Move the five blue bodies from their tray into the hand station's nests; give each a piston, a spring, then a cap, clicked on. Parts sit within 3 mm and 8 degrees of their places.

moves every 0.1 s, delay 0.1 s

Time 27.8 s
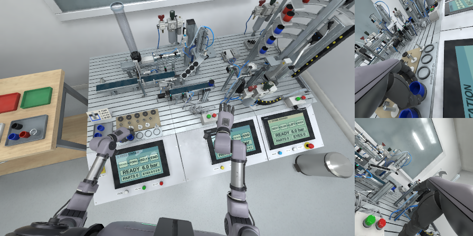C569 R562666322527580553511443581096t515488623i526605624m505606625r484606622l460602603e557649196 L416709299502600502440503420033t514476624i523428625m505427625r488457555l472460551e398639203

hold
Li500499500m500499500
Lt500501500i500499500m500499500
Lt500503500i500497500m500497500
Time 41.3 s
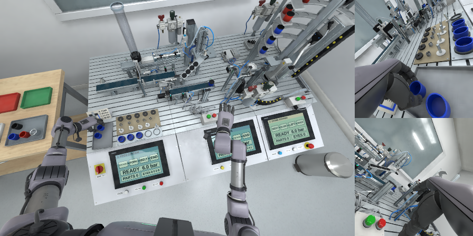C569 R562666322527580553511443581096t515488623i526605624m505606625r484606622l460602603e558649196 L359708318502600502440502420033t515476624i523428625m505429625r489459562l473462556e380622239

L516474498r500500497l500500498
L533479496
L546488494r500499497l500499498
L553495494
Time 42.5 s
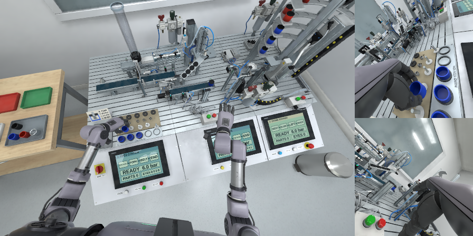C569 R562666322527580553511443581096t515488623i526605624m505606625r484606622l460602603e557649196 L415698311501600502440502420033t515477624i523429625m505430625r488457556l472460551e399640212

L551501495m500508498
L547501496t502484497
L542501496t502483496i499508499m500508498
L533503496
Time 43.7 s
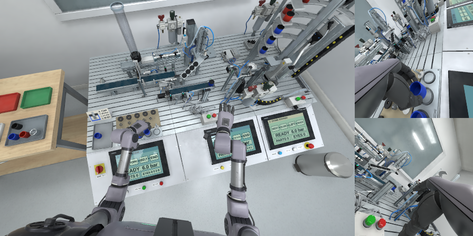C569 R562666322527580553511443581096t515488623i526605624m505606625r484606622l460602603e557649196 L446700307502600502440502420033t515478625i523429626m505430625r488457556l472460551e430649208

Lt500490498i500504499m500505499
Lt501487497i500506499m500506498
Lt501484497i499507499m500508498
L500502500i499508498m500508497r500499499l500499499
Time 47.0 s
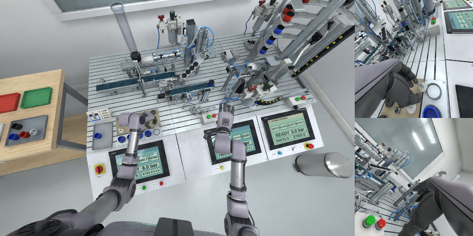C569 R562666322527580553511442581096t515488623i526605624m505606625r484606622l460602603e557649196 L457699321503598478434485426021t515470624i522434625m505435625r489460566l473463560e441647235

L511503512494502500500t500496499i500503500m500503500l500500499
L506504507496501500500t500503501i500499501m500499501r500500501l500500501
L502504503i500499500m500499500
L500502501i500500499
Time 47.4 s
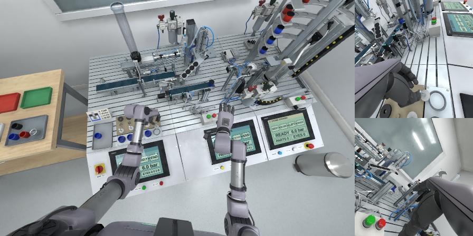C569 R562666322527580553511443581096t515488623i526605624m505606625r484606622l460602603e557649196 L460700324502596472433481429020t515470624i522435626m505436625r489460566l473462560e444645242

L500501500t500501500i500501500
Ll500500499
hold
hold
L500505499
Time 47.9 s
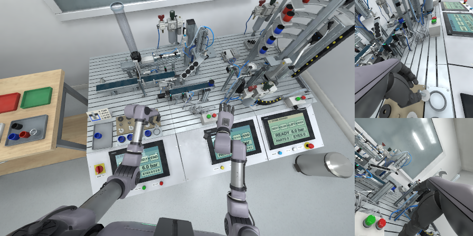C569 R562666322527580553511443581096t515488623i526605624m505606625r484606622l460602603e557649196 L460700324502596472433481429020t515471624i522436626m505435625r489460566l473462559e444645242

L500510497
L500511496
L500511496t500498500i500503500m500501500
L500508498t500495500i499506500m500505500
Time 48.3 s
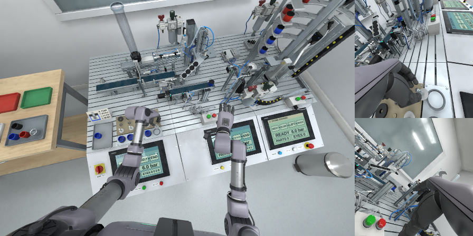C569 R562666322527580553511443581096t515488623i526605624m505606625r484606622l460602603e557649196 L460705323502596472433481429019t515470624i522437626m505436625r489460566l473462559e444645241

L500504499t500495500i499506500
L500502499t500495500i499507499m500505500
Lt500495500i499507499m500505500
Lt500495500i499506500m500505500
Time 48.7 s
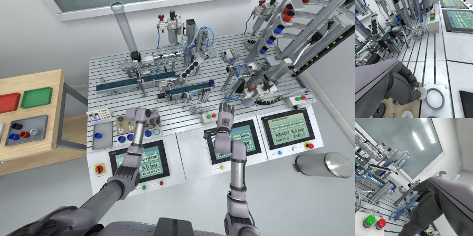C569 R562666322527580553511443581096t515488623i526605624m505606625r484606622l460602603e557649196 L460706322502596472433481428006t515465625i521445625m505442625r489460566l473462559e444646241

Lt500500499i500499500m500505500
Lt500501499i500499499m500505500
Lt500496499i500504499m500500499
L500499500t500492499i499506499m500500499r500500498l500500499
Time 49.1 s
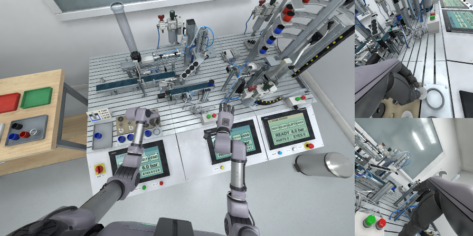C569 R562666322527580553511443581096t515488623i526605624m505606625r484606622l460602603e557649196 L460706322502596472433481428004t515465624i521445626m505447625r489460566l473462559e444646241

L500496500504500500500r500500497l500500498
L499493500508500500500r500500497l500500497
L497493502511500500500t502494498m500502499r500500497
L494494506513500501500r500499498l500499498
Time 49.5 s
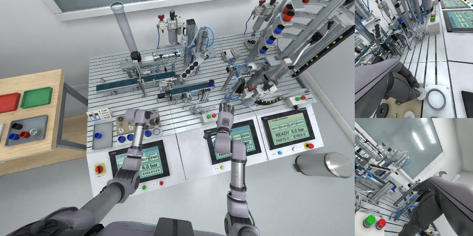C569 R562666322527580553511443581096t515488623i526605624m505606625r484606622l460602603e557649196 L460704323502598480433487427003t514463625i521446626m505445625r489460563l473462557e444647238

L493497508513500501500
L494500507511500500500
L496502504509500500500
L497502503506500500500
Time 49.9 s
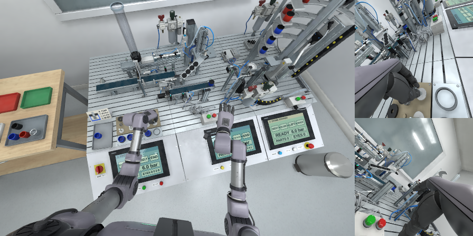C569 R562666322527580553511443581096t515488623i526605624m505606625r484606622l460602603e558649196 L457703327502600499433500426003t515463625i521446626m505446625r489459561l473461555e441648231

L499502501504500500500
L500501501
hold
hold
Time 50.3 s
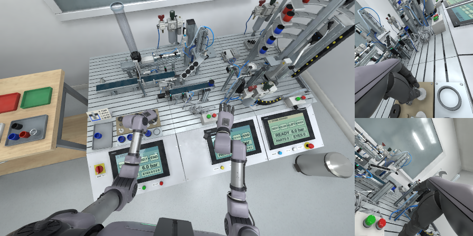C569 R562666322527580553511443581096t515488623i526605624m505606625r484606622l460602603e558649196 L457704327502600502433503426003t515463624i521446626m505446625r489459561l473461555e441648230

L500500500
Lt501495499i500506498m500501500r500500499
hold
hold
L500504500
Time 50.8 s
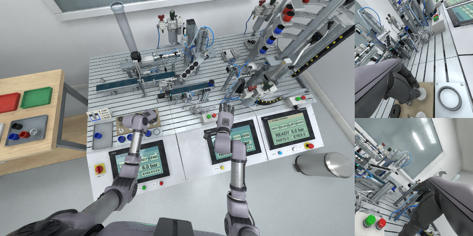C569 R562666322527580553511443581096t515488623i526605624m505606625r484606622l460602603e557649196 L457704327502600502433503426003t515464625i521446626m505446625r488459560l473461555e441648230

L500507500t501496499i500504499
L500506500t500498500i500501500m500500499
L500504500t500501500i500499500m500499500
hold
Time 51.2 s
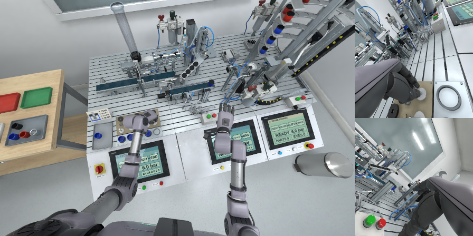C569 R562666322527580553511443581096t515488623i526605624m505606625r484606622l460602603e557649196 L457706327502600502433503426004t515465625i521445626m505446625r488459560l473461555e441648230

L500501500m500499500
Lt500501500i500499500m500498500
Lt500503500i500497500m500497500
Lt500506499i501492499m500493500r500500502l500500501
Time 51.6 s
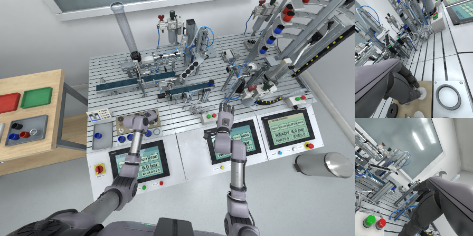C569 R562666322527580553511443581096t515488623i526605624m505606625r484606622l460602603e557649196 L457707327502600502433503426007t515466625i521444626m505444625r488459560l473461555e441648230

Lt500506499i501491499m500492500r500501504l500501503
Lt500503500r500501504l500501503
Li500497500r500500503l500501503
L500497500t500501500i500498500m500498500r500500502
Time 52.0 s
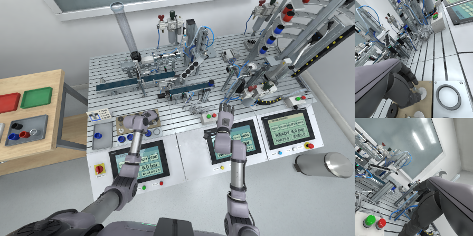C569 R562666322527580553511443581096t515488623i526605624m505606625r484606622l460602603e557649196 L457707327502600502433503426021t515472624i522435625m505436625r489460564l473462558e441648230

L500491500t500505499i500495500m500495500l500500501
L495487498t500508500i501492500m500492500
L481488495500499500500t501510500i501490500m500490500
L467492492t501510500i501491500m500490500
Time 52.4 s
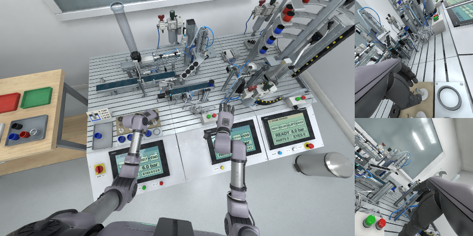C569 R562666322527580553511443581096t515488623i526605624m505606625r484606622l460602603e558649196 L455703327502600502433503426034t515477624i523429625m505429625r489460566l473463560e438649229

L456496489500498500500
L450499488500497500500t500503500
L448500487499497500500
L449500488500498500500
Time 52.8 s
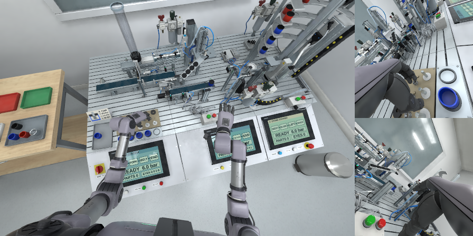C569 R562666322527580553511443581096t515488623i526605624m505606625r484606622l460602603e558649196 L436701322501600502436502424049t515485624i523421625m505421625r489460566l473463560e418647223

L449500488500498500500
L449500487500497500500
L449500487500497500500
L450500488500497500500
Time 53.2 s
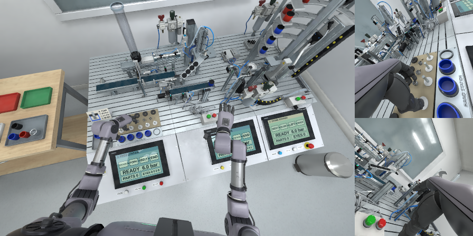C569 R562666322527580553511443581096t515488623i526605624m505606625r484606622l460602603e558649196 L414701317501600502438502421049t515485624i523421625m505421625r489460566l473463560e397639218

L448500488500497500500
L449500488500498500500
L449500487500498500500
L449500487500497500500
